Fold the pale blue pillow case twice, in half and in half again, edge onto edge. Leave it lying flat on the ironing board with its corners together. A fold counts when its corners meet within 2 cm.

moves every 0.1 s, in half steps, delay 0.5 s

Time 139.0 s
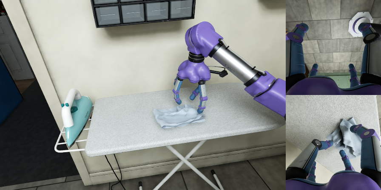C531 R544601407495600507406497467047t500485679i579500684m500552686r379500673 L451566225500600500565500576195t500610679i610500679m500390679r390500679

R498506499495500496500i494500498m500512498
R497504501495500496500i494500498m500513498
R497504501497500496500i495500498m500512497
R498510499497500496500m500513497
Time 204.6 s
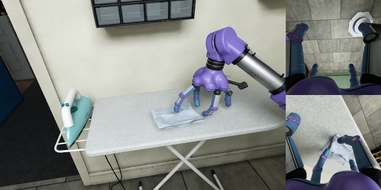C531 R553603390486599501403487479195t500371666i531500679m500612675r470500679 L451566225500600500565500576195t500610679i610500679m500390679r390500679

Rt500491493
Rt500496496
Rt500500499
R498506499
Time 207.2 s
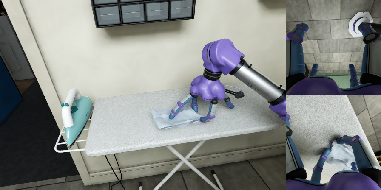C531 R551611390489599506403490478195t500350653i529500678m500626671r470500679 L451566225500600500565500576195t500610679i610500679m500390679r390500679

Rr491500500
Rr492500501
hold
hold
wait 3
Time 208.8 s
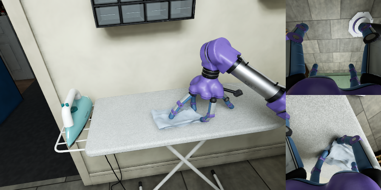C531 R551612390490599501403490479195t500350653i529500678m500626671r458500679 L452566225500600500565500576195t500610679i610500679m500390679r390500679

hold
hold
hold
hold
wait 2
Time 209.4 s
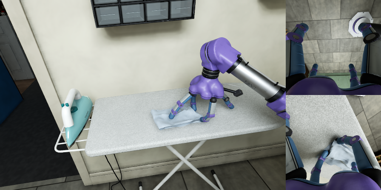C531 R551612390490599501403490479195t500350653i529500678m500626671r456500679 L451566225500600500565500576195t500610679i610500679m500390679r390500679

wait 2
R502502501
R504494502
R505482503499500502500
R508472502496502503500
R508466502498502504500
R504464502503496504500
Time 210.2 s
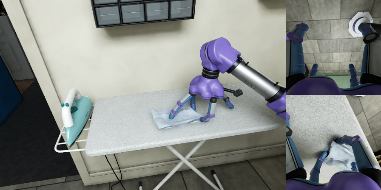C531 R552611390490599500403490479195t500350653i529500678m500626671r452500678 L451566225500600500565500576195t500610679i610500679m500390679r390500679

R498476504505478503500
R494492508506458501500
R493500510507448499500
R493500510507446499500
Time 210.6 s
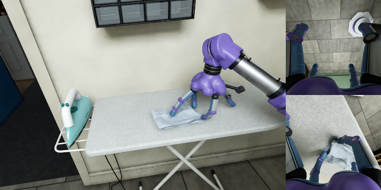C531 R553607391488599500403488480195t500350653i530500679m500626671r451500679 L451566225500600500565500576195t500610679i610500679m500390679r390500679

R493500510506448501500
R493500510506448501500
R493498510507448499500
R492498507507448499500
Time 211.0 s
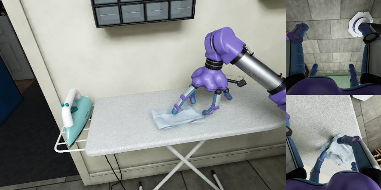C531 R552603392487599501411489455195t500350653i530500679m500626671r451500679 L451566225500600500565500576195t500610679i610500679m500390679r390500679

R492500507506448501500
R493500510506448501500
R493500510507448499500
R493498510507448499500
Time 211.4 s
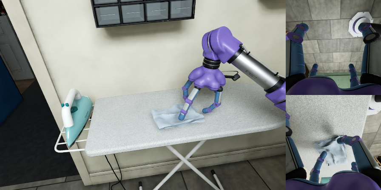C531 R551603394487599500435492424195t500350653i530500679m500626671r451500679 L451566225500600500565500576195t500610679i610500679m500390679r390500679

R493500510506448501500
R493500510506448501500
R494498508506446501500
R492498507509446500500
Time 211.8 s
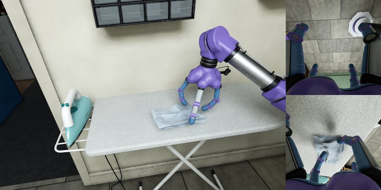C531 R549603396487599500469496405195t500350653i530500679m500626671r451500679 L451566225500600500565500576195t500610679i610500679m500390679r390500679

R493500510509448500500
R493500510506452501500
R496500505504470502500
hold
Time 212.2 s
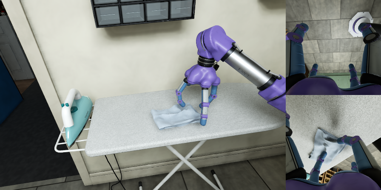C531 R548603398487599499502499400195t500350653i530500679m500626671r451500679 L451566225500600500565500576195t500610679i610500679m500390679r390500679

R500500500
R500500500500500500500
hold
hold
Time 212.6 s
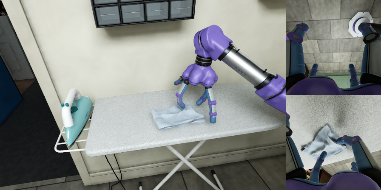C531 R546603400487599499539504408195t500350653i530500679m500626671r451500679 L451566225500600500565500576195t500610679i610500679m500390679r390500679

Rt500510509i492500500m500483507r483500502
Rm500481508r481500502
Rt500509508i492500500m500481508r481500502
Rt500505504i495500500m500481506r481500501
Rt500503502m500480505r481500500
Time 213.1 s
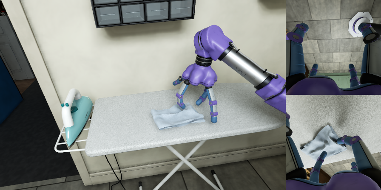C531 R546603400487599500540505408195t500350653i530500679m500626671r451500679 L451566225500600500565500576195t500610679i610500679m500390679r390500679

Rm500480505r481500499
Rm500480503r481500497
Rt500499500m500480502r481500497
Rt500499499m500480501r481500495
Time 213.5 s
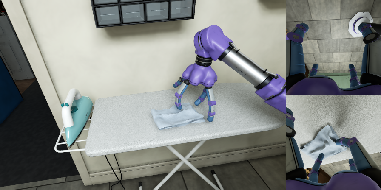C531 R546603399487599500540505408195t500360662i522500679m500604680r430500681 L451566225500600500565500576195t500610679i610500679m500390679r390500679

Rm500480500r481500495
Rm500480499r481500494
Rm500480498r485500495
Rm500481497r488500496
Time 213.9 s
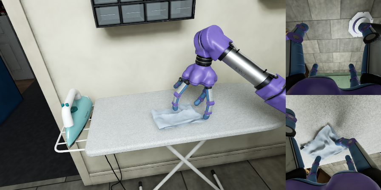C531 R546603399487599500540505408195t500362664i520500679m500580685r406500679 L451566225500600500565500576195t500610679i610500679m500390679r390500679

Rm500483497r491500496
Rm500485497r492500497
Rm500486498r493500497
Rm500487498r494500498
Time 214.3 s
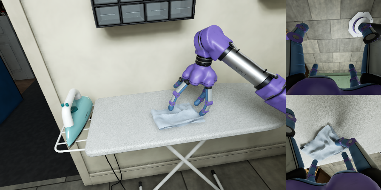C531 R546603399487599500540505408175t500362663i520500679m500556684r384500673 L451566225500600500565500576195t500610679i610500679m500390679r390500679

Rt500499500m500490498
Rm500489498
hold
hold
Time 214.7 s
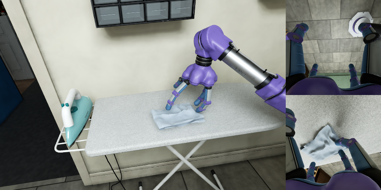C531 R546603399487599500540505408156t500361663i520500679m500537681r374500669 L451566225500600500565500576195t500610679i610500679m500390679r390500679

hold
hold
hold
hold
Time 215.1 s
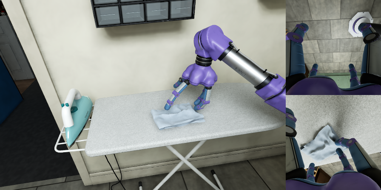C531 R546603400487599500540505408144t500360663i520500679m500524679r370500668 L451566225500600500565500576195t500610679i610500679m500390679r390500679

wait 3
R498510499497500496500
R496520498496500494500
R496526498496500494500
R496524498496500494500
R494522499500500491500
R492518498503500490500
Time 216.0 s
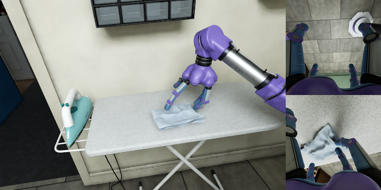C531 R546603400487599499540504408142t500360663i520500679m500522679r370500668 L451566225500600500565500576195t500610679i610500679m500390679r390500679

R494514499503500493500
R496512498
hold
Ri500499500
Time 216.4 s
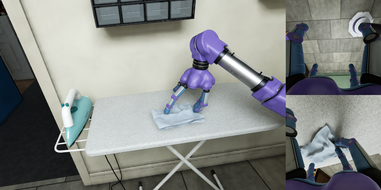C531 R546608399492600496540500408142t500360663i520500679m500522679r370500668 L452566225500600500565500576195t500610679i610500679m500390679r390500679

R500504500
hold
hold
hold
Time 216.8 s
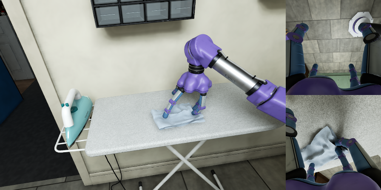C531 R545611399497600498540500408142t500360663i520501679m500522678r370500668 L451566225500600500565500576195t500610679i610500679m500390679r390500679

R500502500497500507500
R502502501494500513500
hold
R501504498497500505500
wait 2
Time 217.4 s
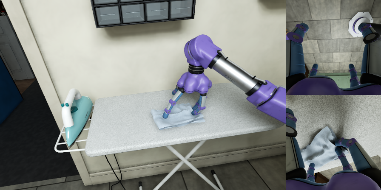C531 R545611399496600498540500408142t500360663i519501679m500522678r370500668 L451566225500600500565500576195t500610679i610500679m500390679r390500679

hold
R500502500500500500500
hold
hold
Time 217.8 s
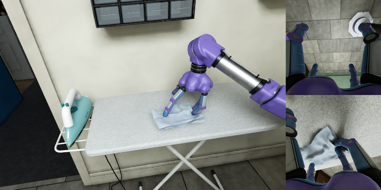C531 R545611399491600496540500408142t500360663i519501678m500522678r370500668 L451566225500600500565500576195t500610679i610500679m500390679r390500679

Rm500508500
hold
Rm500508500
Rm500510501
Rm500509501
hold
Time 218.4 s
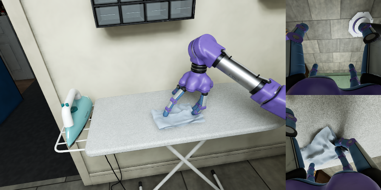C531 R545611399491600496540500408142t500360663i519501678m500522678r370500668 L451566225500600500565500576195t500610679i610500679m500390679r390500679

hold
hold
hold
Rm500510500
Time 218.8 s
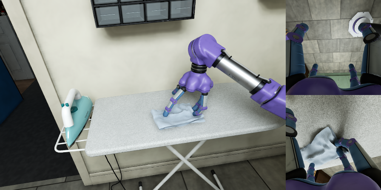C531 R545611399491600496540500408152t500360663i519501678m500532679r370500668 L451566225500600500565500576195t500610679i610500679m500390679r390500679

hold
Rm500511500
Rm500507500
hold
hold
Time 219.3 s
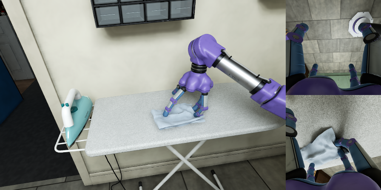C531 R545611399491600496540500408158t500361663i519501678m500538679r370500668 L451566225500600500565500576195t500610679i610500679m500390679r390500679

Rt500501500
hold
hold
R500498500
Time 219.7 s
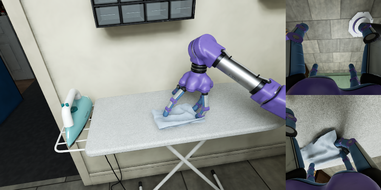C531 R545611399491600496540500408168t500361663i519501678m500548679r370500668 L451566225500600500565500576195t500610679i610500679m500390679r390500679

R500492500
R503486499
R504480500
R506476501
R508474502
R511472501503500504500
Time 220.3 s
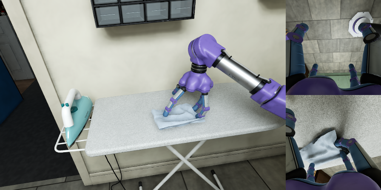C531 R545611399491599496540500408168t500362663i519500679m500549679r370500668 L451566225500600500565500576195t500610679i610500679m500390679r390500679

R513474502505500507500
R511484501
hold
hold
